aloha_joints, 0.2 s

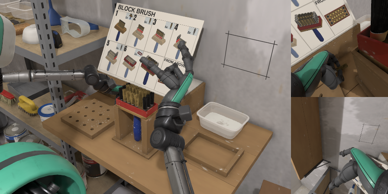R joints 35 51 -36 122 100 24 62, 525 -103 397, 20 77 61, 95 -31 8, 96, tips 15 -13 123, 24 104 125, 6 106 125, -10 40 66, -22 39 60. L joints 77 41 -81 75 72 -39 28, 660 146 37, 0 -27 -96, -98 21 -6, 2, tips 17 -34 106, 18 -57 108, 6 -44 67, -10 -42 60, -21 -41 55. Torso joints 234. Base. Camera -33 -493 692, 66 54 -53, 63 -78 -1
[1.344, 0.711, -1.408, 1.303, 1.256, -0.679, 0.495, 0.02, 0.017, -0.034, 0.106, 0.018, -0.057, 0.108, 0.006, -0.044, 0.067, -0.010, -0.042, 0.060, -0.021, -0.041, 0.055, 0.616, 0.888, -0.636, 2.126, 1.744, 0.420, 1.089, 1.00, 0.015, -0.013, 0.123, 0.024, 0.104, 0.125, 0.006, 0.106, 0.125, -0.010, 0.040, 0.066, -0.022, 0.039, 0.060, 0.234, 0.000, 0.000, 0.000]

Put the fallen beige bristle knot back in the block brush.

[1.343, 0.710, -1.409, 1.301, 1.258, -0.678, 0.494, 0.01, 0.017, -0.035, 0.106, 0.019, -0.055, 0.107, 0.006, -0.044, 0.068, -0.010, -0.042, 0.059, -0.021, -0.041, 0.055, 0.747, 0.888, -0.688, 2.087, 1.746, 0.195, 0.760, 1.00, 0.015, -0.012, 0.123, 0.024, 0.106, 0.125, 0.006, 0.106, 0.125, -0.010, 0.040, 0.066, -0.021, 0.039, 0.060, 0.234, 0.000, 0.000, 0.000]
